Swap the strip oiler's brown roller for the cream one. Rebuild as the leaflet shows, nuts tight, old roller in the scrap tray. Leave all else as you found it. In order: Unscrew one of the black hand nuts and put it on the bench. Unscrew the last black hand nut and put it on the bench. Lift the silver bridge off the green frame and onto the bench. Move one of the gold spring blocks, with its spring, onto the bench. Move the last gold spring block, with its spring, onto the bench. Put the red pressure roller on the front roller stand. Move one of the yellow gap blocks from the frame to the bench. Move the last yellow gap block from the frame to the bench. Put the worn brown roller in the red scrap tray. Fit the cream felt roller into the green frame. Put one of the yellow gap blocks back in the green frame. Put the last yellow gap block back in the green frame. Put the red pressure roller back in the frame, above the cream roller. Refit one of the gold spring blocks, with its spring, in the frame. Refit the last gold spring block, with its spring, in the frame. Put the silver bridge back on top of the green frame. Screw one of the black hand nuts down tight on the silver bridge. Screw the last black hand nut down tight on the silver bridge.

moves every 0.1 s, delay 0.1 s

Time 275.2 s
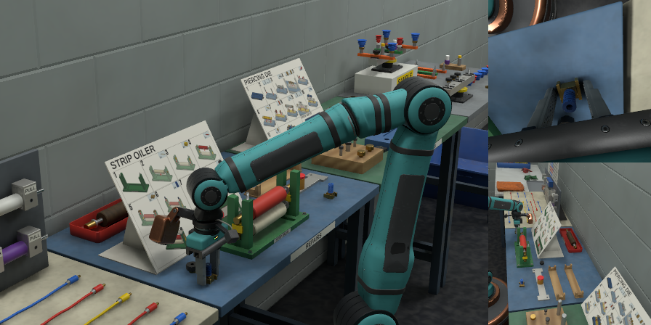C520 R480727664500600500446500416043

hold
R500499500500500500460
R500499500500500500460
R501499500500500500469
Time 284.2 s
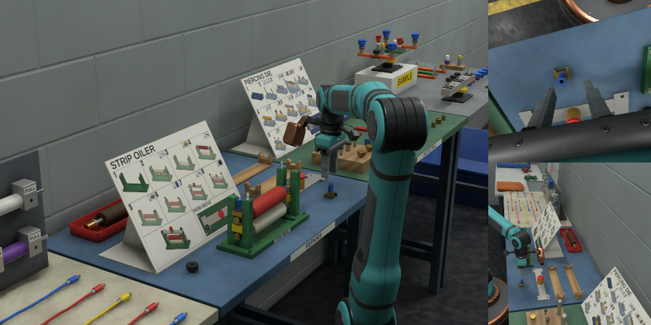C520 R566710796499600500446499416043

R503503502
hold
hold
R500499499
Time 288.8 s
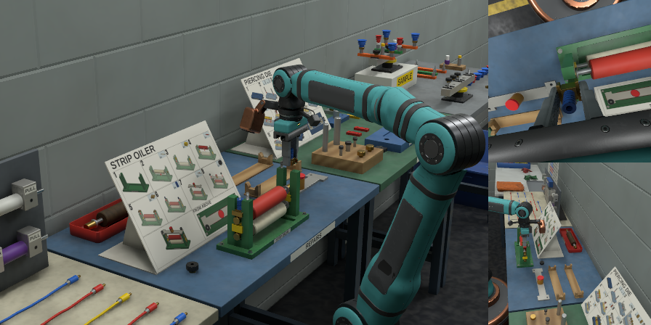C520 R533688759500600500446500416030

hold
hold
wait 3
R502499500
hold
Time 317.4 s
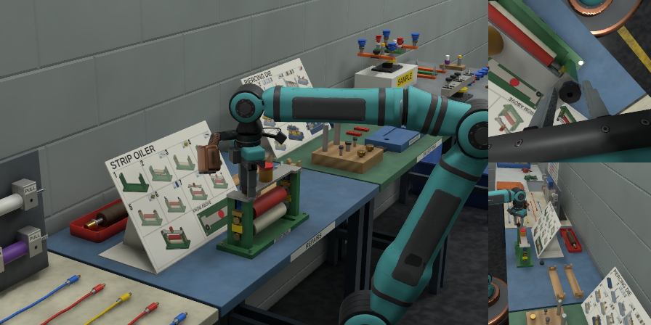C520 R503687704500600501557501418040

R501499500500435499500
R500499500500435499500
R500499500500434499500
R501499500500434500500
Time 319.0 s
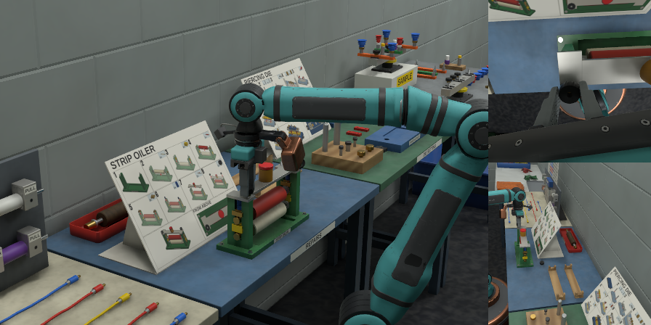C520 R503686704500600500538500593030

hold
R501499500500523500500
R501499500500546500500
R501500500500562500500
R501500500500565500500
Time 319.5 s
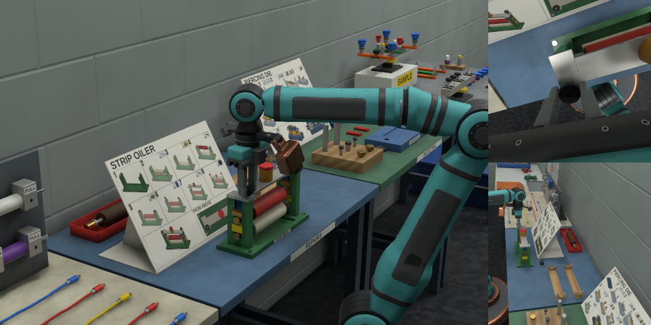C520 R503686704500600500575500566030

R501500500500565500500
R500500500499565500500
R500500500500566500500
R500500500500566500500
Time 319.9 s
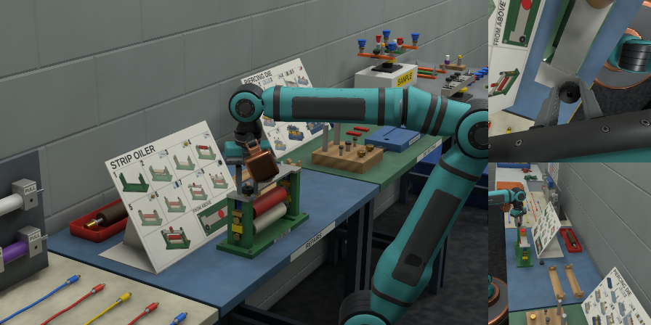C520 R503686704500600500599500490030

R500500500500566501500
R500500500500565501500
R500500500500565501500
R500500500500566501500
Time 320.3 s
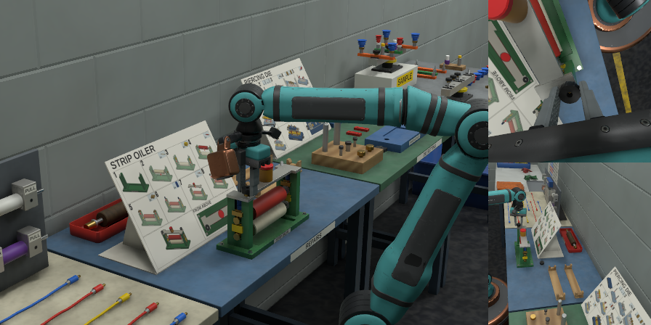C520 R503687704500600500560500420030

R500500500500566501500
R500500500500566500500
R500500500500565500500
R500500500501565500500
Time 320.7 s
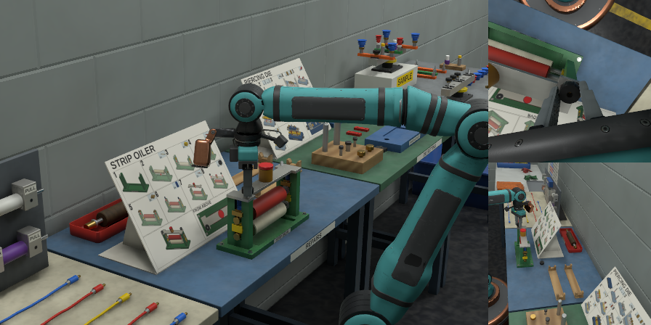C520 R503687703500600500480500402030

R500500500501566500500
R500500500501566500500
R500500500500566500500
R500500500500565500500
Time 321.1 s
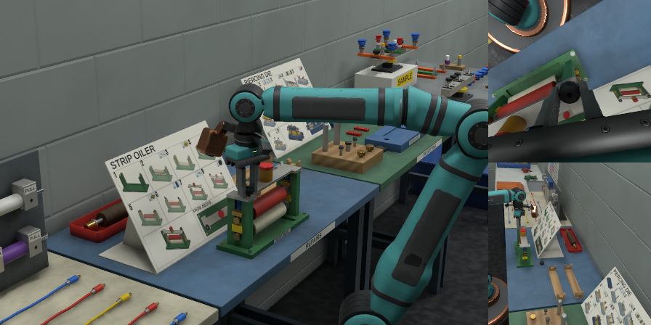C520 R503687703500600500414500449030

R500500500501565500500
R500500500501565500500
R500500500500566500500
R500500500500566500500
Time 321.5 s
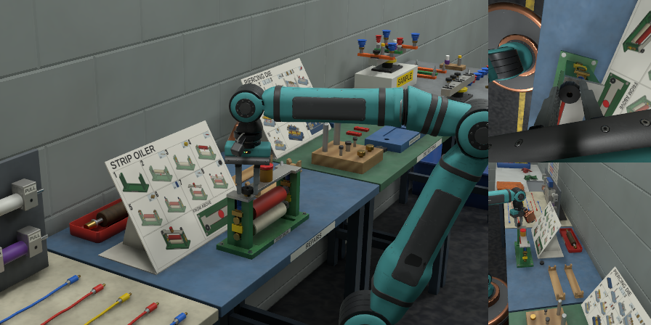C520 R503687703500600500404500529030

R500500500500566500500
R500500500500565500500
R501500500500565500500
R501500500500562500500
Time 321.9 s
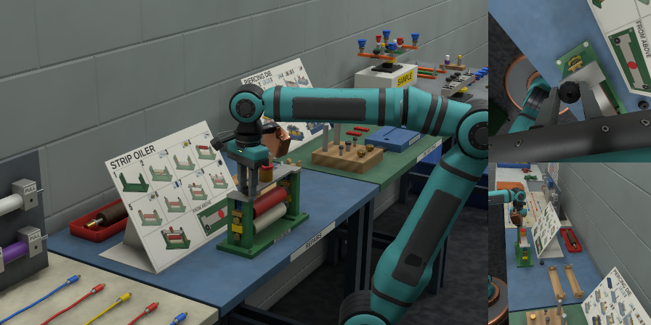C520 R503687703500600500457500590030

R501500500500543500500
R501500500500521500510
hold
hold
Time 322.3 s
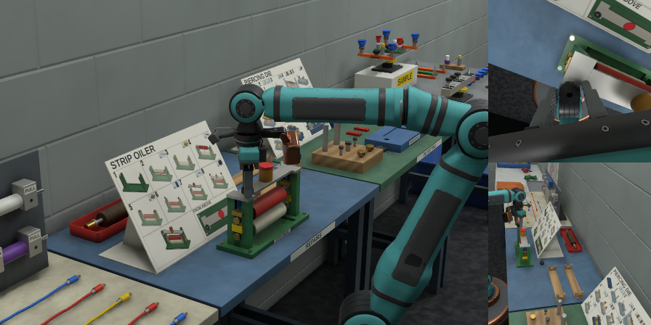C520 R503687704500600500494500600040

hold
R500499500
hold
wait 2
R501499500500477500500
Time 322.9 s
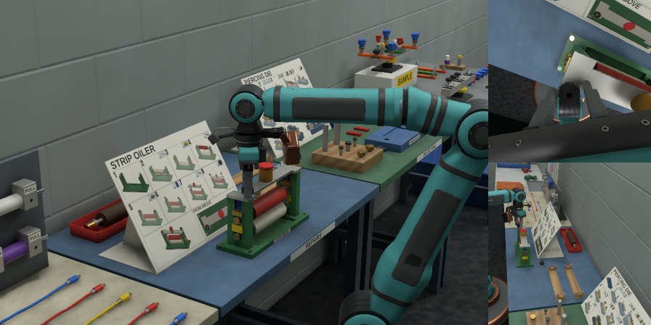C520 R503687704500600500493500600040

R501499500500454500500
R501499500500438500500
R501499499500435500500
R501499499500434500500
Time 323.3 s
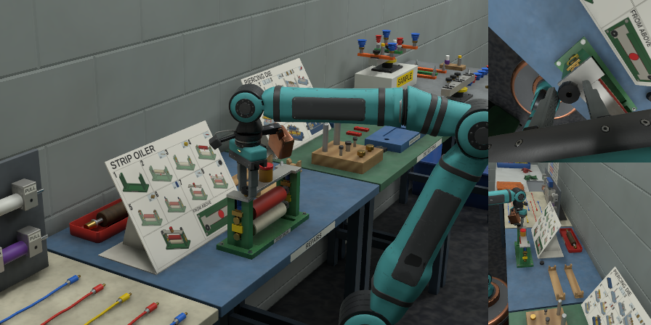C520 R503687704500600500434500575040

R500499499501434500500
R500499500501434501500
R501499500500434501500
R501499500500435500500
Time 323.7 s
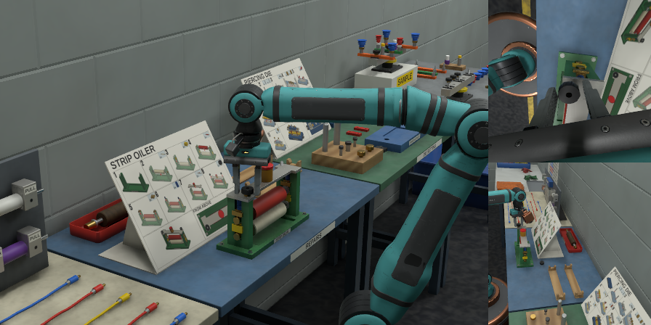C520 R503687704500600500400500501040

R501500500500435500500
R500500500500435500500
R501499500500434500500
R501499500500434501500
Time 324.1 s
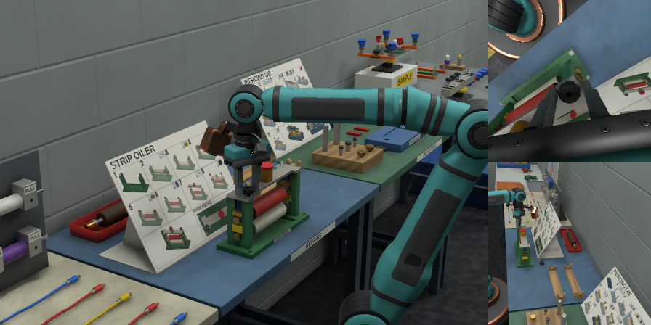C520 R503687704501600500432501427040

R501499500500434501500
R501499500500435500500
R501499500500435500500
R500499500500435500500
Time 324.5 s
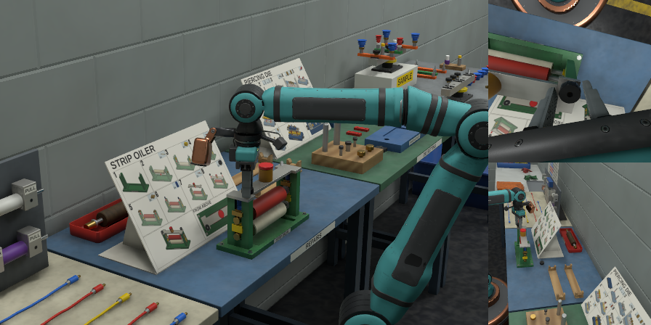C520 R503687704500600501509501400040

R501499500499435500500
R501499499500434500500
R501500499500434500500
R500500500500434500500
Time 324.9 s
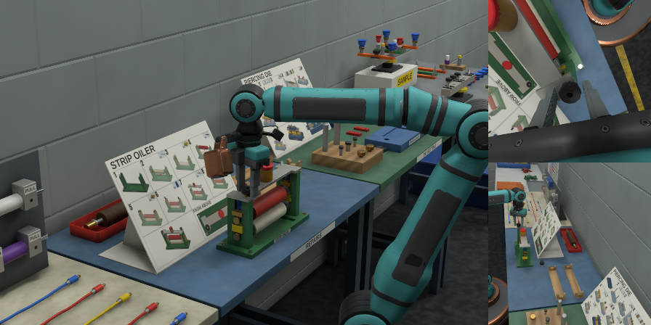C520 R503687703499600500580501439040

R500500500500435499500
R500499500500435499500
R501499500500435499500
R501499500500434500500
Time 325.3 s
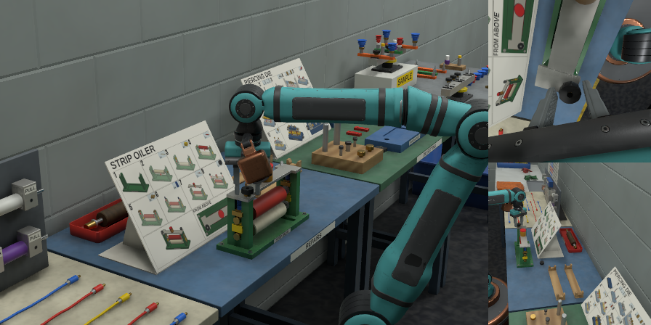C520 R503687704500600500598500518040

R501499500500434500500
R500499500500435500500
R500499500501439500500
R500499500501458500500
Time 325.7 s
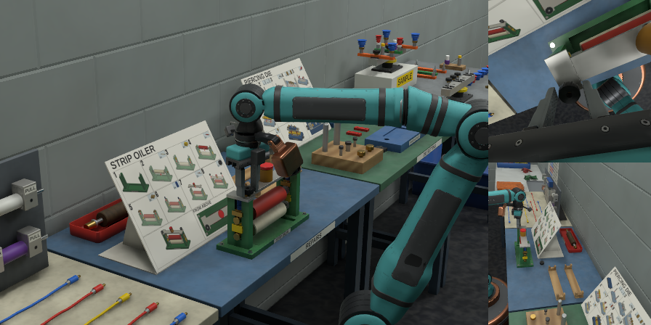C520 R503687704499600500554501584040

R501499499501479500500
hold
R501500499500500500460
hold
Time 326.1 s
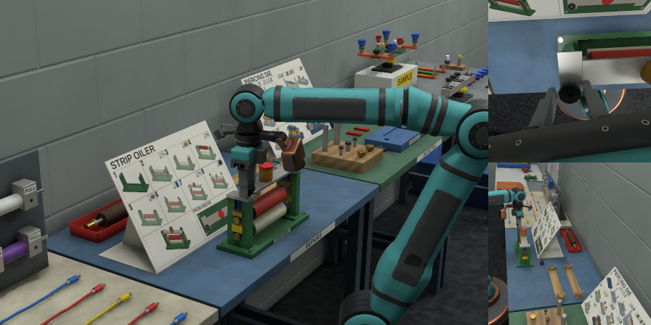C520 R503687704499600500538500593031

hold
hold
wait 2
R501500500500523500500
R501500500500546500500
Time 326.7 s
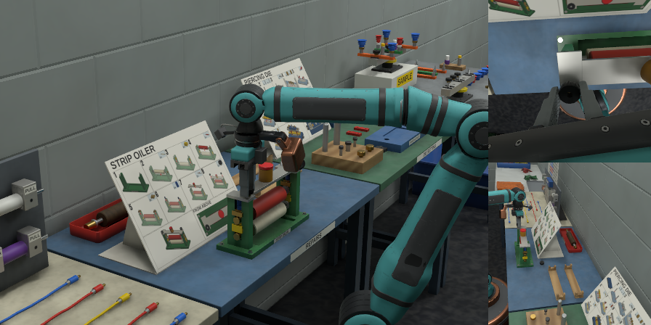C520 R503687704499600500540500592030

R501500500500561500500
R501500500499564500500
R501500500499565500500
R500500500500566500500
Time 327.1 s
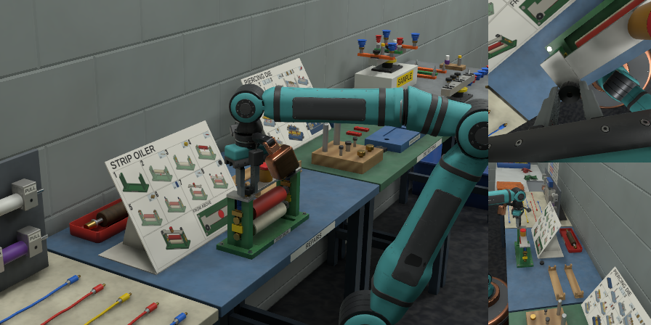C520 R503687704500600500591500541030

R500500500500566500500
R500500500500566500500
R500500500500565500500
R500500500500565501500
